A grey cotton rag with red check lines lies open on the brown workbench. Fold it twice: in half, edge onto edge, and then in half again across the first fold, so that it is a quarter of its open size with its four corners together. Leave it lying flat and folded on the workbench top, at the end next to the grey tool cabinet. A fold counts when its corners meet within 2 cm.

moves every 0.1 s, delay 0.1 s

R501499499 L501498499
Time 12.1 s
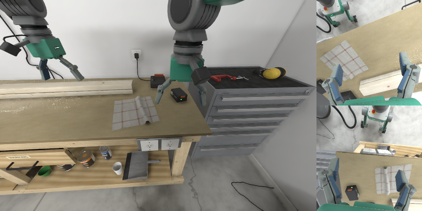C537 R518548315500600500400500506116e566460253 L412542342500600500400500506116e422460262

B504504506
B513513520
B523522534
B527526540
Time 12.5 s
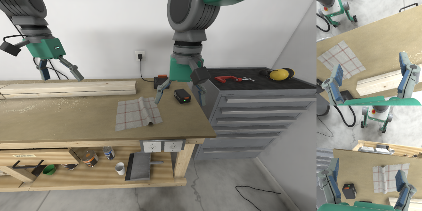C537 R517548315499600500400499506116e562460254 L411541343499600500400499506116e419460263

B522522534
B512512519
hold
hold
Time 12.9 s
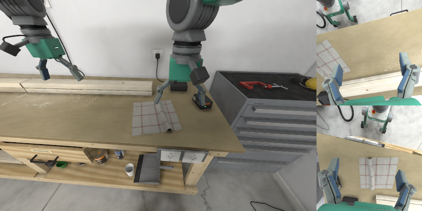C537 R518548314501600500400501506116e569460252 L412543342502600499400502506116e425460261

hold
hold
hold
hold
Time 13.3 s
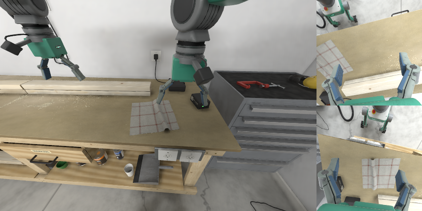C537 R518549315499600500400499506116e565460253 L412541342500600500400500506116e422460262

R495498498
hold
hold
R503504506500493500460 L511504501500505500460
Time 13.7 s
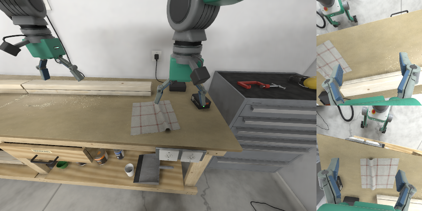C537 R518548315500600500400500506116e566460253 L412542342500600500400500506116e422460262

R504510514500486500460 L521511503500511500460
R504517523500480501460 L528519506500516501460
R504521528500475501500 L534523508500519501500
R504524532501470500500 L540527508500523500460
